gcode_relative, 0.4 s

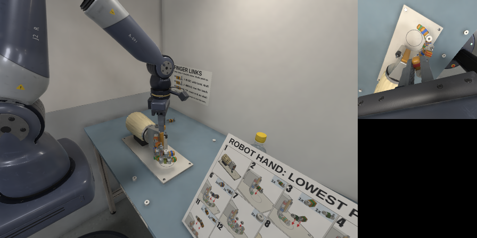R 435 -35 190, 1 1 -100, -73 -69 -1, 15. Base. Camera 121 -472 500, 60 66 -46, 75 -66 3

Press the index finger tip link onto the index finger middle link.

G91 G1 X-10.5 Y-35.8 Z-29.3 A-0.1 B0.0 C0.7 S0.0
